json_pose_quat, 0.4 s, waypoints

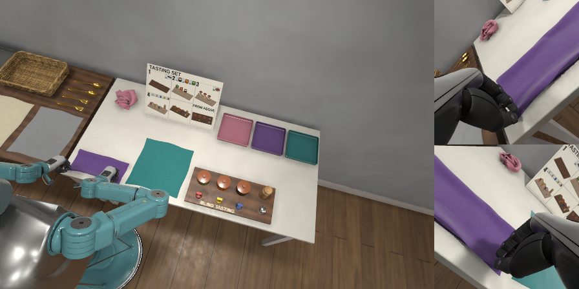R 347 -108 859, 0 0 -100, 100 -9 0, 2, tips 15 38 124, 21 55 126, 4 56 125. L 348 132 859, 0 0 -100, -100 10 0, 0, tips 14 -41 124, 22 -54 125, 4 -54 125. Base. Camera 36 -581 2051, 46 0 -89, 18 -98 10
{"right": {"position": [0.347, -0.108, 0.859], "rotation": [0.001, -0.740, -0.673, -0.001], "gripper": 0.002, "thumb": [0.015, 0.038, 0.124], "index": [0.021, 0.055, 0.126], "middle": [0.004, 0.056, 0.125]}, "left": {"position": [0.348, 0.132, 0.859], "rotation": [0.001, 0.672, -0.740, -0.001], "gripper": 0.000, "thumb": [0.014, -0.041, 0.124], "index": [0.022, -0.054, 0.125], "middle": [0.004, -0.054, 0.125]}, "base": [0.000, 0.000, 0.000]}

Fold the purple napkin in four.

{"right": {"position": [0.335, -0.107, 0.878], "rotation": [0.001, -0.740, -0.673, 0.000], "gripper": 0.041, "thumb": [0.015, 0.019, 0.124], "index": [0.021, 0.074, 0.125], "middle": [0.004, 0.074, 0.125]}, "left": {"position": [0.337, 0.134, 0.878], "rotation": [0.001, 0.672, -0.740, -0.002], "gripper": 0.039, "thumb": [0.015, -0.020, 0.124], "index": [0.021, -0.074, 0.125], "middle": [0.004, -0.074, 0.125]}}
